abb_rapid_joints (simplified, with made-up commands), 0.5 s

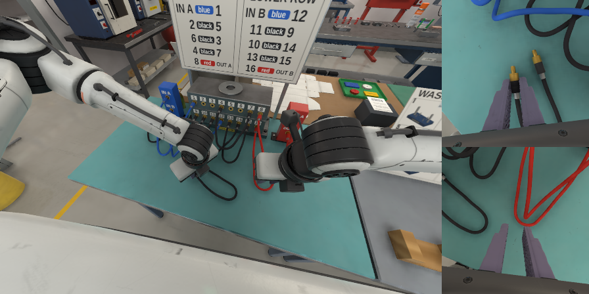R joints 82 35 -84 136 69 -94 91, 352 -82 974, 28 8 -96, 15 -99 -4, 25. L joints 101 26 -122 123 73 -76 151, 380 153 883, 20 21 -96, 78 -62 2, 15. Torso joints 402. Base. Head 10 52. Camera 144 13 1364, 61 11 -79, 17 -98 0
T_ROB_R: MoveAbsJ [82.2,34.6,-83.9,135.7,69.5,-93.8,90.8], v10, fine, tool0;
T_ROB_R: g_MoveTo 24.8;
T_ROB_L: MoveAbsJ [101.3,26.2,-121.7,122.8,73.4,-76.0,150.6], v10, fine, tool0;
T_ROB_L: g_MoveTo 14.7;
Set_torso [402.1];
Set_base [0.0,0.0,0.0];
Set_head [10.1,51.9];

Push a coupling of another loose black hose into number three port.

T_ROB_R: MoveAbsJ [82.0,34.7,-84.1,135.8,69.2,-93.7,90.7], v10, fine, tool0;
T_ROB_L: MoveAbsJ [100.7,36.7,-123.7,134.4,56.3,-70.5,142.9], v100, fine, tool0;
T_ROB_L: g_MoveTo 0.0;
Set_torso [403.5];
Set_head [10.0,51.8];
